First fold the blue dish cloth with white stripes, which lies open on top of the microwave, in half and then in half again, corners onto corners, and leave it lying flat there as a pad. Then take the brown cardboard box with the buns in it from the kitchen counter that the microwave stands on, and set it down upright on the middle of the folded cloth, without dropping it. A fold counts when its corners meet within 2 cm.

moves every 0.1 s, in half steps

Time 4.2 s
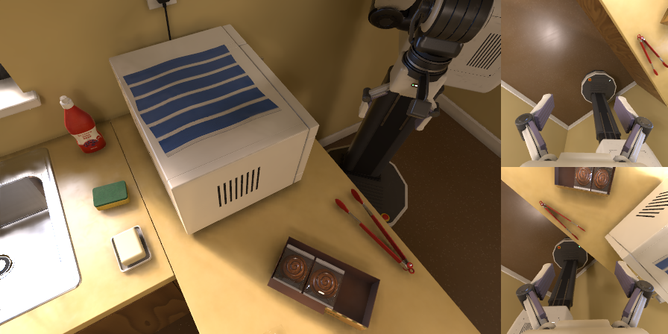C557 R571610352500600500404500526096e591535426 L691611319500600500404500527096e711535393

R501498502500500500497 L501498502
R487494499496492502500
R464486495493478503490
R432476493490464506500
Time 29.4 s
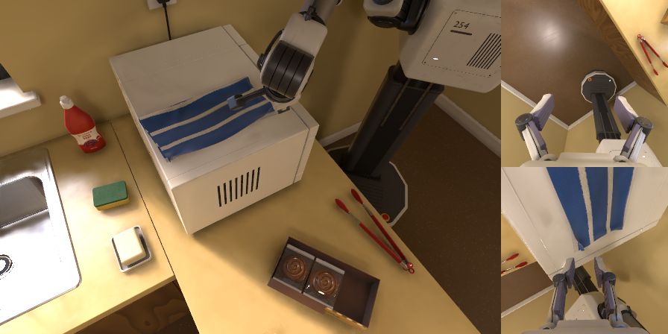C557 R518624376507584554464452580034e552561416 L691611319500600500404500527096e711535393

R477512453461554494500
R473506450459558495500
R471500449461562494500
R467498451464562491500
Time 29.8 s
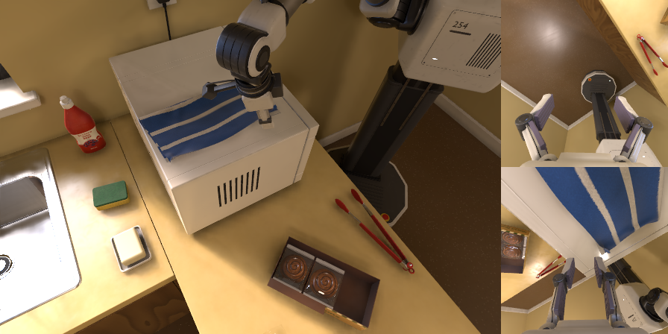C557 R512625366528594522500477597034e544567418 L691611319500600500404500527096e711535393

R461498451466564490500
R453498452466564490500
R448498457467564488503
R441498461469564487500
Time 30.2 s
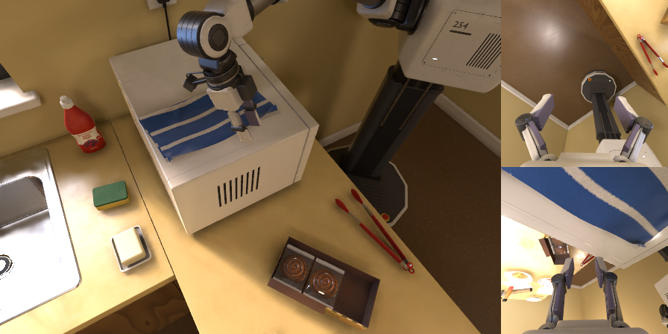C557 R501625356538592486542496591037e536574421 L691611319500600500404500527096e711535393

R434498466470564484500
R428498471470564484500
R424498477471564482500
R418498484470564480500
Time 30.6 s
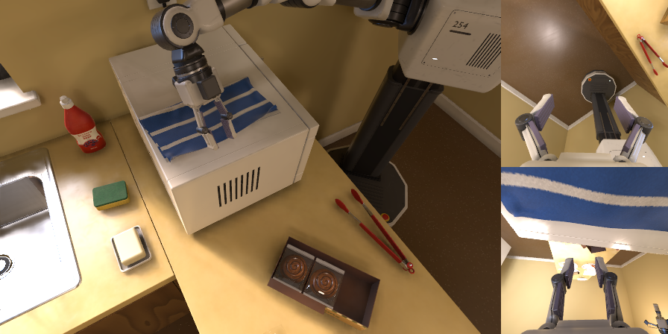C557 R486625349535581453577504563037e529582425 L691611319500600500404500527096e711535393

R413500492470564480500
R408500501469562478500
R402500510469562478500
R403502516471560477500
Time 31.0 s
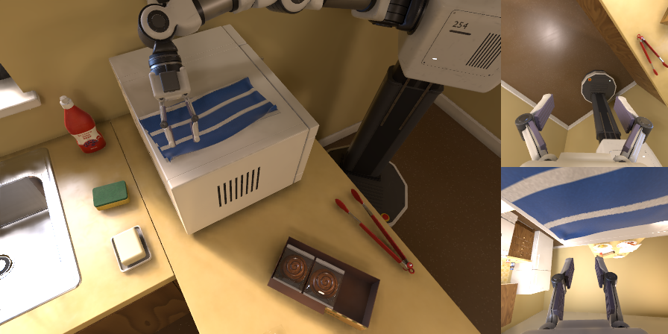C557 R466625349520564426597498525037e523589431 L691611319500600500404500527096e711535393

R412508518471554477500
R443522514481536486500
R478534509
R497524503
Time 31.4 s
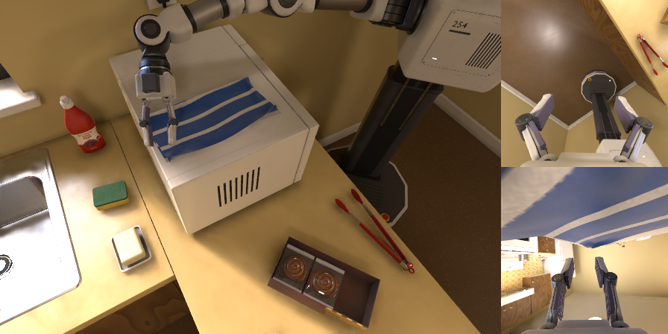C557 R456630351510555417599491506037e519594436 L691611319500600500404500527096e712535393

hold
hold
hold
hold
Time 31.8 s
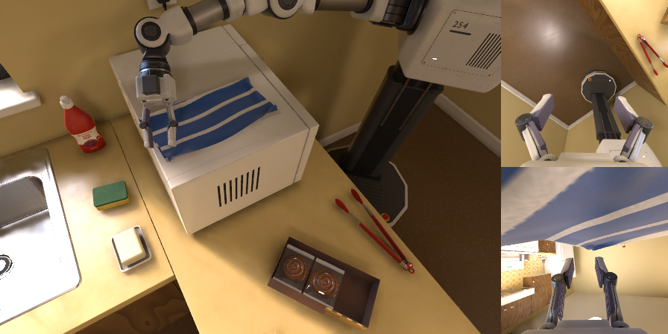C557 R455631351509555417599491505037e519595436 L691611319500600500404500527096e711535393

R506498504
R516492508500494500496
R532478519501484502500
R553470535502472504492
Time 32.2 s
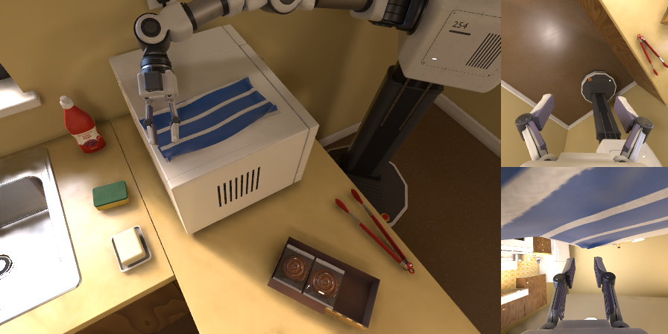C557 R459629353515555418599492512029e519593437 L691611318500600500404500527096e711535393

R574470550502458506500
R588478561503448507494
R593488564504442509500
R594496565504440509494
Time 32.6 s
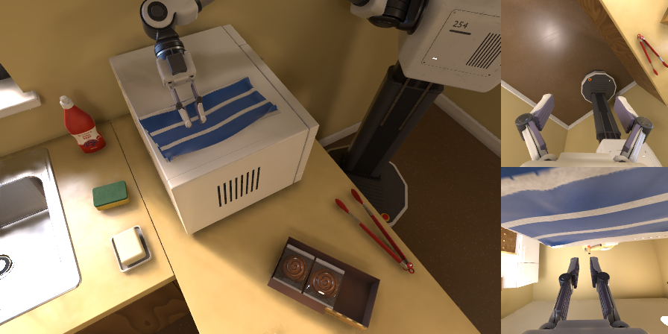C557 R475625364539558429589498546016e518584448 L691611319500600500404500527096e712535393

R596498565505438507500
R594498565505440507495
R594498565505438507500
R592500566506440509495
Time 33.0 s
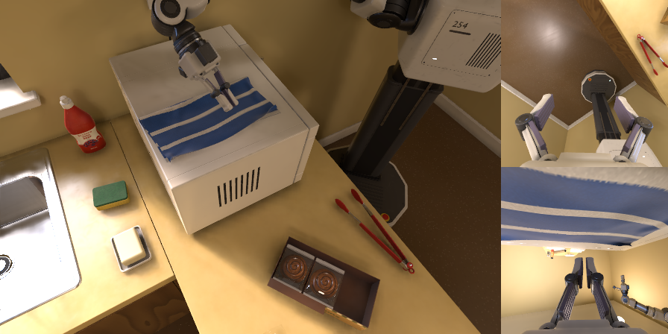C557 R493626377561563451562501578002e519580455 L691611319500600501404500527096e711535392

R588504561507442506500
R579512552506452504500
R568524539503464503500
R559530528503476503500
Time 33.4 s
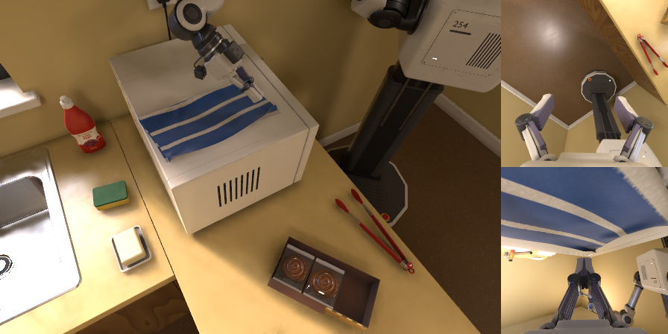C557 R507629385569566471539501592000e519577461 L691611319500600500404500527096e711535392

R552532522503482501500
R544524512501488502500
R534516499
R527508491
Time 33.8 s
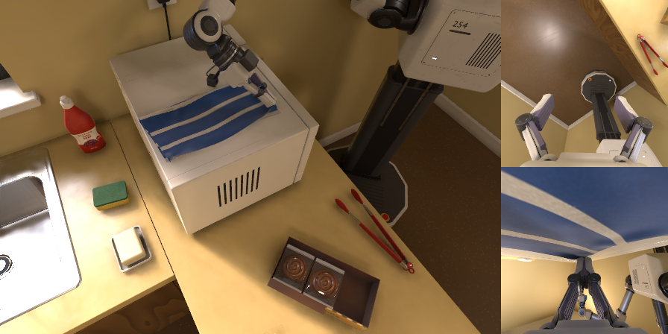C557 R516635387571567477530500595000e519577464 L691611319500600500404500527096e711535393

R523506486
R519504488
R517502489
R514502492500500500500
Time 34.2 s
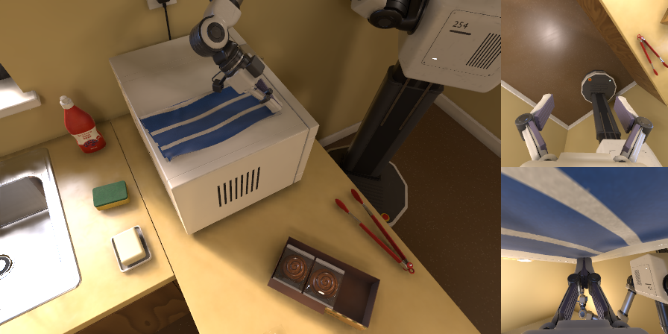C557 R519636384571567478530500595000e520575461 L691611319500600500404500527096e711535393

R513502495
R512496497
R508488499
R499476498500500500510
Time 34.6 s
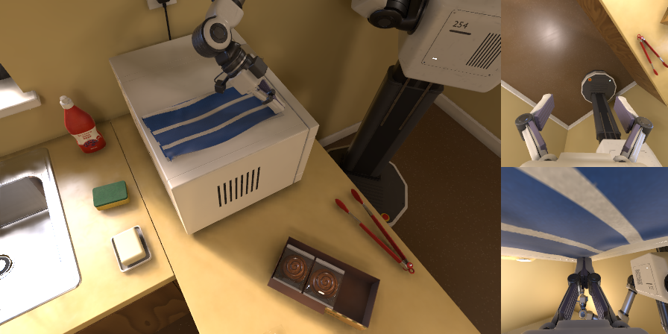C557 R520635383571567478530500595000e520574460 L691611319500600500404500527096e711535393

R486466493500500500508
R477464490500500500514
R471470488
R477478490
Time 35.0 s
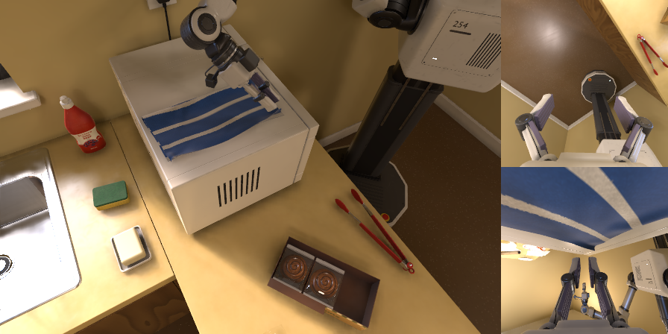C557 R515629381571567478530500595014e522572455 L691611319500600500404500527096e711535393

R490490496
hold
hold
hold
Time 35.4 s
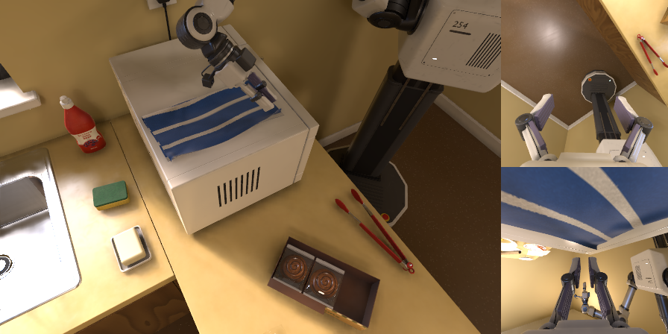C557 R513628380571567478530500595014e523573453 L691611319500600500404500527096e711535393

hold
hold
R509500507508504519496
R516502513515506537494
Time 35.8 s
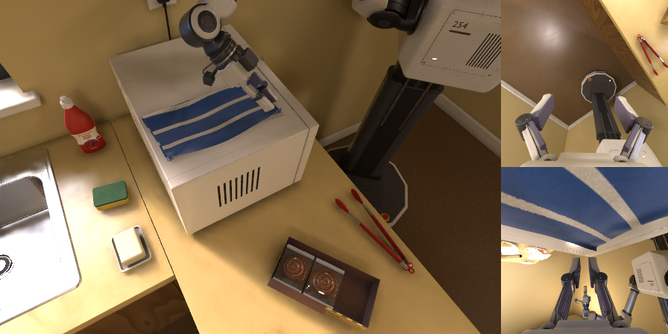C557 R514628380565573479532499595011e523571454 L690611318500600501404500527096e711535393

R521502520518508549500
R522502521519510553494
R519502520520512554500
R517504515519512553500
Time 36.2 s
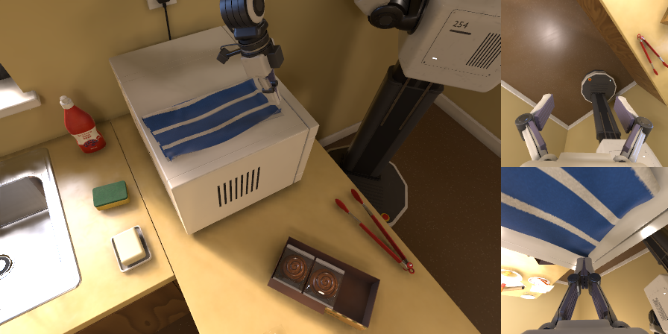C557 R518630384532594487539499592000e528562462 L691611319500600500404500527096e711535393

R516514507517508543500
R514524498513506531500
R513524495508504519500
R512518493
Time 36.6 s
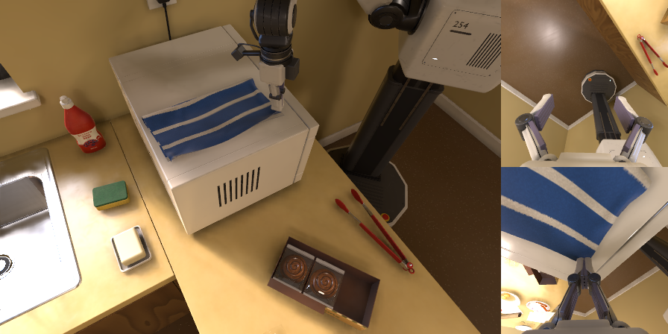C557 R520634383512599494543500590000e534555460 L691611318500600500404500527096e711535392

R510512494
R510512494
R509510496
R507508497
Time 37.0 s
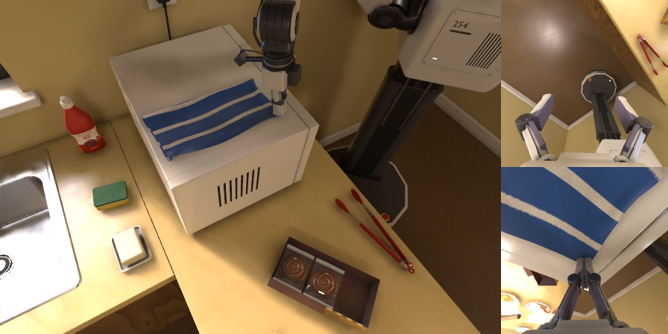C557 R521637382512599494543500590000e535555457 L691611319500600500404500527096e711535393

hold
R504500500
R503488501
R503478501
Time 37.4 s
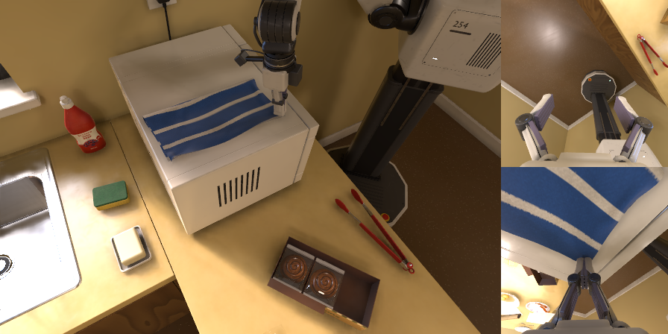C557 R522636382512599494543500590000e535554456 L691611319500600500404500527096e711535392

R503480501
R503488503
hold
hold
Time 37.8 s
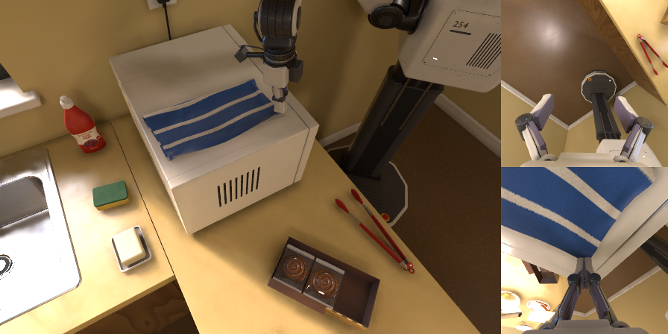C557 R522634382512599494543500590000e536553457 L691611319500600500404500527096e711535393

R495480493498506496510
R485462480494516491512
R466458458489532483500
R445466440483546474507
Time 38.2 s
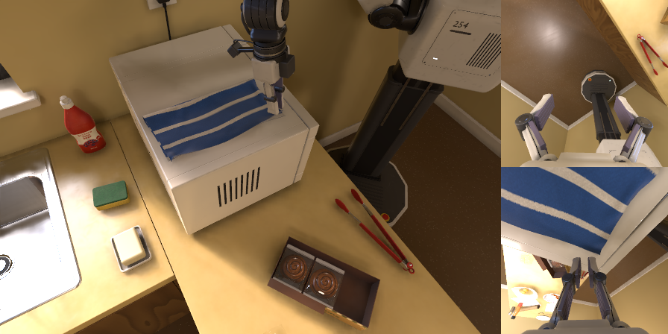C557 R516627375520597486557500583016e536554455 L691611319500600500404500527096e711535393

R428478430478554472500
R417490430476556473506
R407496436473556476500
R399498444472556479506
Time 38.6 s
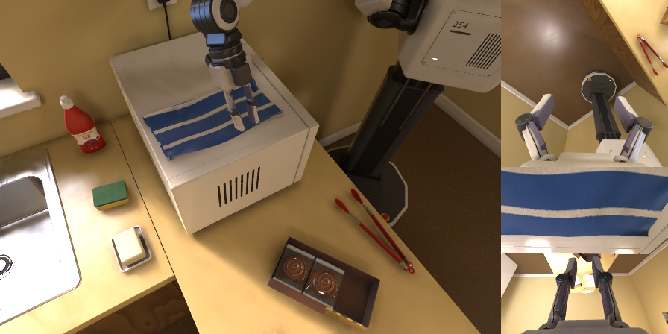C557 R501625362528589465581498559026e531563446 L690611319500600500404500527096e711535393

R390498452468556481500
R384498459467556483503
R376498471466556486500
R375500480467554488500
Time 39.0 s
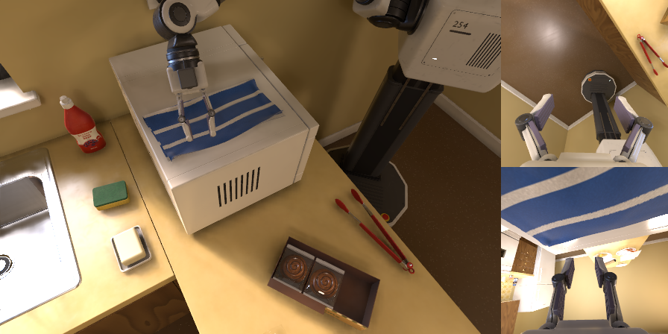C557 R474625353519574435598493520036e525576440 L691611319500600500404500527096e711535393

R384504491467548492500
R406508497470540495500
R443520504482526499500
R478530505
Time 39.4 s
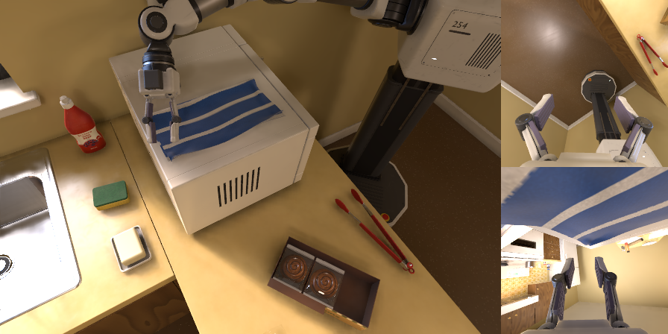C557 R457628351505562422600490499036e521587438 L690611319500600500404500527096e711535393

R497522503
hold
hold
R506498504498500501500
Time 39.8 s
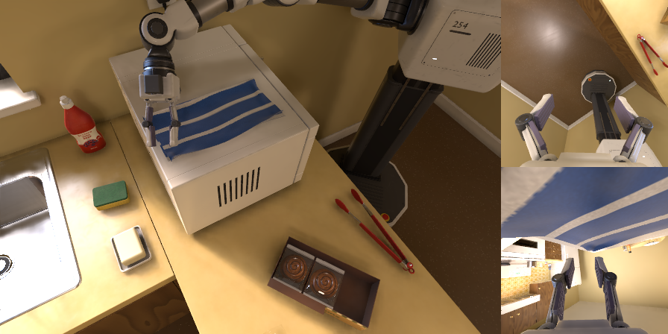C557 R456631351504562422600491499036e520589438 L691611319500600500404500527096e711535393

hold
hold
hold
hold
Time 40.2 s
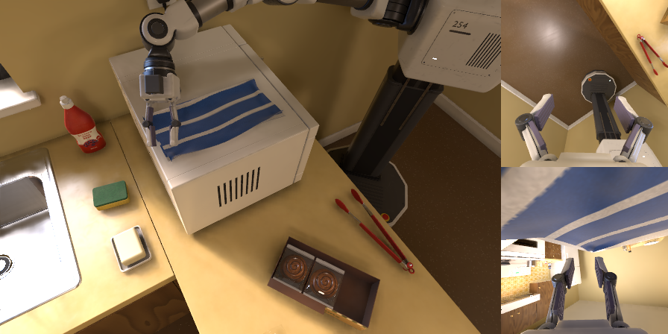C557 R456631352505561421600491499036e520588438 L691611319500600500404500527096e711535393

hold
R507496501
hold
hold
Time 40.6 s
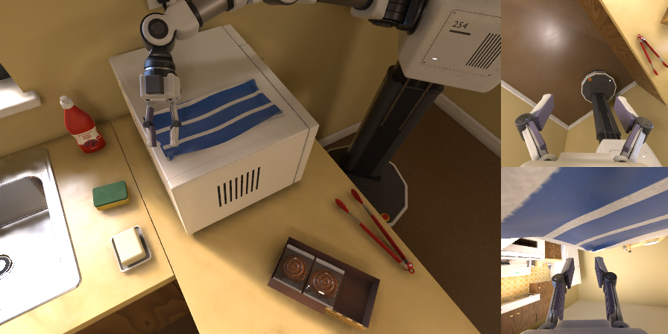C557 R457631351504561421600491499036e520588438 L691611319500600500404500527096e711535393

R506498504
hold
R506506504
R506520504
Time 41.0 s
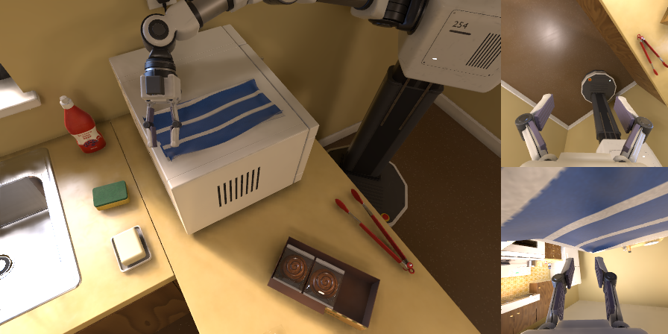C557 R457632351504561421600491499036e520588438 L691611319500600500404500527096e711535393

R504528505
R504524505
R506514504500500500491
R510506504
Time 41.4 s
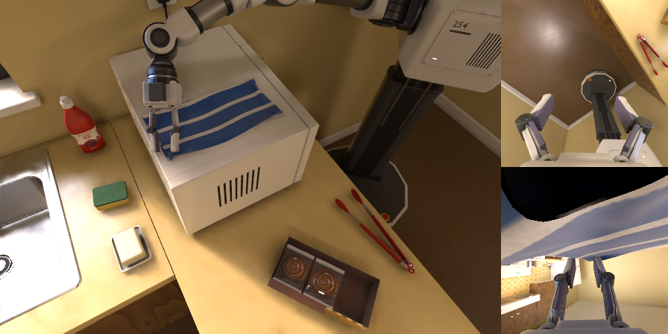C557 R457636352504561421600492499027e519590439 L691611319500600500404500527096e711535393

R514506503502500499487
R516506502
R515506500502500499491
R518506501
